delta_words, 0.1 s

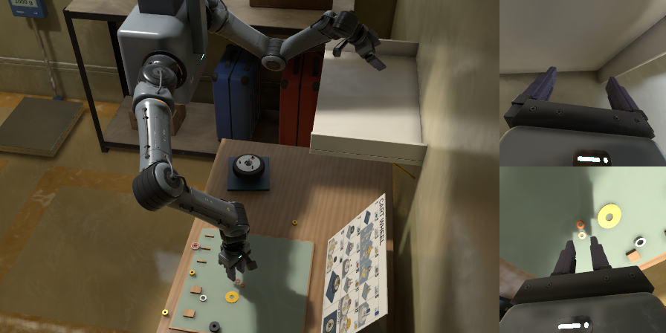R -67 1407 998, 0 100 1, -67 1 -74, 30. L 425 997 1600, 65 71 27, -5 -31 95, 94. Base. Camera 1459, -1 69 73, 100 2 0

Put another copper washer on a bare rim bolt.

R right 1 down 20 tipnear 1 L right 0 B500500500
